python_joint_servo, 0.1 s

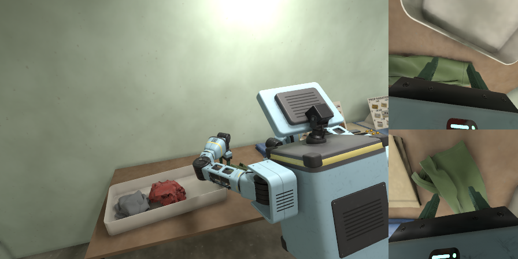R joints 121 19 -107 117 92 -74 90, 364 -35 145, 0 0 -100, -12 99 0, 70. L joints 99 33 -77 84 80 -96 -28, 558 191 153, 0 0 -100, 98 20 0, 69. Torso joints 453. Base. Camera -428 635 906, 89 -23 -40, -29 -95 -9
right.servo_j([2.106, 0.325, -1.862, 2.043, 1.611, -1.291, 1.567])
right.gripper.move(0.070)
left.servo_j([1.733, 0.569, -1.348, 1.470, 1.394, -1.667, -0.491])
left.gripper.move(0.069)
torso.move(0.453)
base.move(0.000, 0.000, 0.000)

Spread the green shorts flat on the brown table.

right.servo_j([2.099, 0.292, -1.867, 2.062, 1.596, -1.281, 1.778])
right.gripper.move(0.068)
left.servo_j([1.729, 0.541, -1.353, 1.429, 1.385, -1.657, -0.498])
left.gripper.move(0.067)
